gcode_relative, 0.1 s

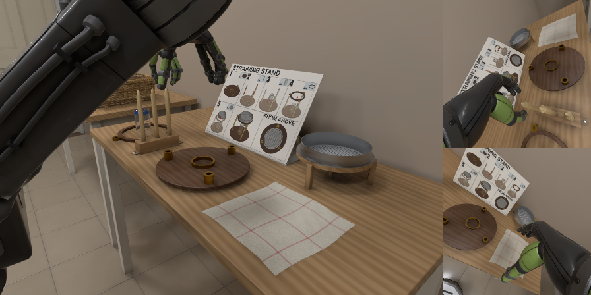R 421 -64 300, 0 0 -100, 100 0 0, 96, tips 15 -12 123, 21 106 124, 4 106 125, -13 107 122, -28 104 102. L 552 341 237, 0 0 -100, -64 77 0, 42, tips 15 -18 125, 24 -75 126, 6 -76 125, -10 -40 66, -21 -39 60. Base. Camera 133 -587 395, 53 76 -38, 82 -58 -1

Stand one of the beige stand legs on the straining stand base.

T2 G91 G1 X0.5 Y0.3 Z-2.3 A0.0 B0.0 C0.0 S42.3
